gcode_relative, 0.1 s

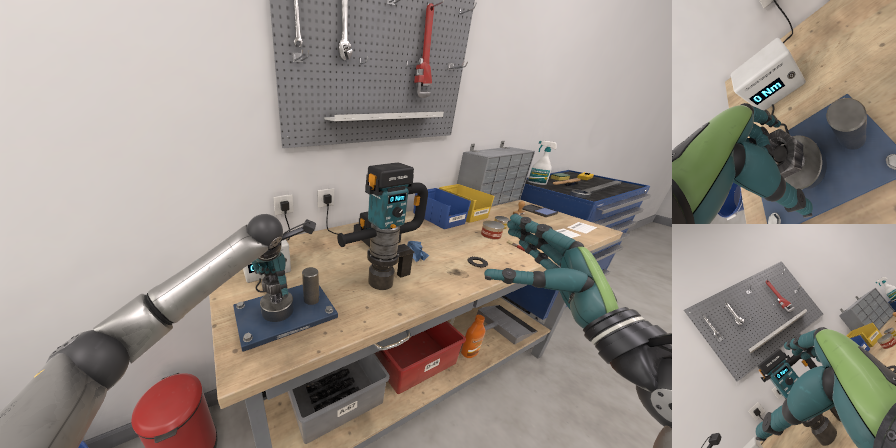R 558 -114 375, 38 92 4, 84 -37 40, 96, tips 15 -12 123, 21 106 124, 4 106 125, -13 107 122, -28 104 102. L 654 354 132, 2 -12 -99, -74 -67 7, 72, tips 15 12 123, 15 -105 124, 6 -43 74, -10 -40 66, -21 -39 60. Camera 138 28 584, 86 27 -43, 30 -95 0

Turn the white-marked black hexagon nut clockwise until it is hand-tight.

T2 G91 G1 X-2.6 Y-9.2 Z0.2 A-0.2 B0.4 C0.2 S71.6
